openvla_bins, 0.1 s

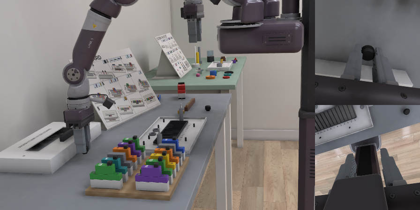R 138 -242 1500, 7 97 22, 37 -23 90, 46. L -220 125 1220, 6 97 22, -25 23 -94, 23. Base. Camera 427, -6 -97 -22

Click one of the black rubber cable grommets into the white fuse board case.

133 133 140 128 126 128 120 131 114 129 128 128 129 1 128 128 128
